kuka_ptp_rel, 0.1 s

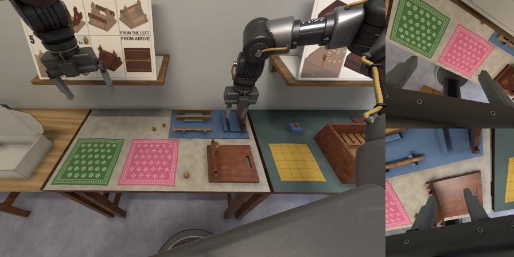R joints 114 38 -120 106 -71 14 -9, 511 -301 203, -1 0 -100, -26 -96 0, 49. L joints 122 15 -115 76 -83 34 146, 589 183 352, 0 0 -100, 0 -100 0, 110. Torso joints 756. Base. Head -15 50. Camera 124 -20 647, 62 -17 -77, -26 -97 0

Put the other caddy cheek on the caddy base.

R: PTP_REL {A1 -0.29, A2 0.05, A3 -0.92, A4 -4.43, A5 -0.15, A6 1.02, A7 -4.42}
R: GRIP(47.4)
